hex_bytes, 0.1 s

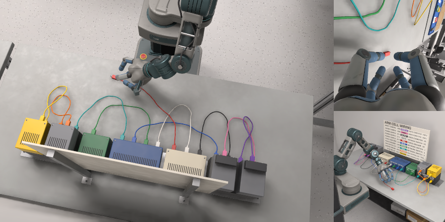R -171 1173 581, -69 70 21, -27 -51 82, 40, tips 0 -30 157, 29 0 157, 0 29 157, -29 0 157. Base. Camera 1248, 1 94 34, 100 -1 0

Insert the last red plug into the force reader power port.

7EB80586A7E77D4837C08800800800800800800800800800800800800800800800
